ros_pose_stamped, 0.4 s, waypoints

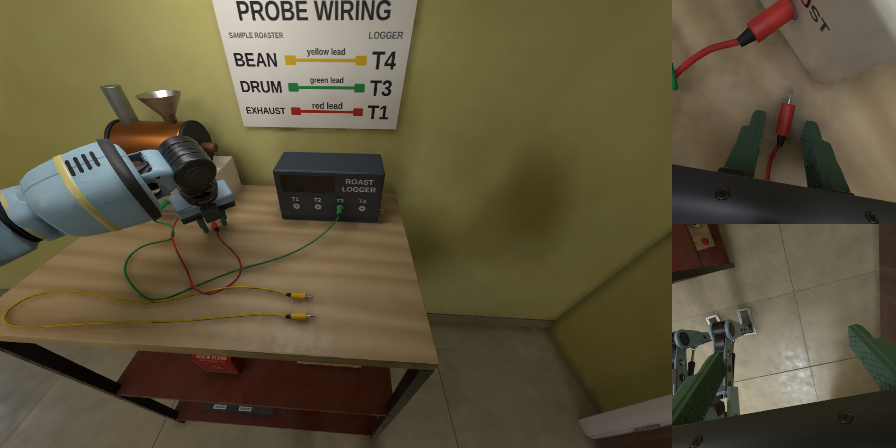R 278 -439 191, 0 0 -100, 0 -100 0, 110. L 631 345 20, 27 25 -93, 68 -74 0, 33. Base. Head 4 40. Camera 223 6 389, 76 6 -65, 7 -100 0
right_pose: {position: {x: 0.2776, y: -0.4389, z: 0.1906}, orientation: {x: -1.000, y: 0.000, z: 0.000, w: 0.000}}
right_gripper: {position: 0.1100}
left_pose: {position: {x: 0.6308, y: 0.3452, z: 0.0205}, orientation: {x: -0.915, y: -0.356, z: -0.176, w: 0.068}}
left_gripper: {position: 0.0332}
base: {forward: 0.0000, left: 0.0000, turn_left: 0.000}
head: {pan: 0.073, tilt: 0.707}

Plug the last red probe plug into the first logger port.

left_pose: {position: {x: 0.6313, y: 0.3459, z: 0.0166}, orientation: {x: -0.914, y: -0.359, z: -0.175, w: 0.068}}
base: {forward: 0.0001, left: 0.0000, turn_left: 0.000}
